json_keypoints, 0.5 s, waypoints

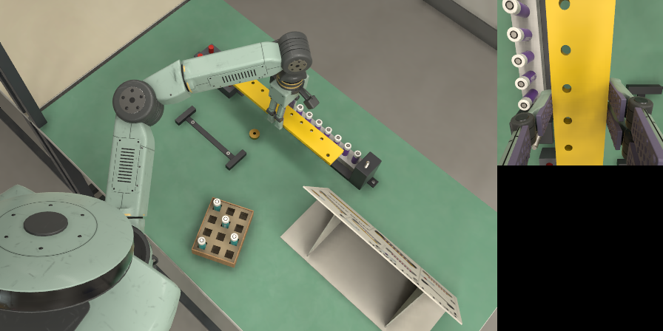R 769 -87 153, -1 0 -100, -98 21 1, 51. Base. Camera 76 -358 1367, 38 20 -90, 52 -85 3
{"arm": {"points": [770.5, -86.6, 273.0, 803.6, -94.2, 152.6, 734.2, -79.3, 153.5]}, "base": [0.0, 0.0, 0.000]}

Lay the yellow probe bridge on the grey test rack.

{"arm": {"points": [820.8, -174.6, 277.5, 850.5, -181.1, 157.4, 790.4, -168.2, 157.6]}, "base": [0.0, 0.2, 0.000]}
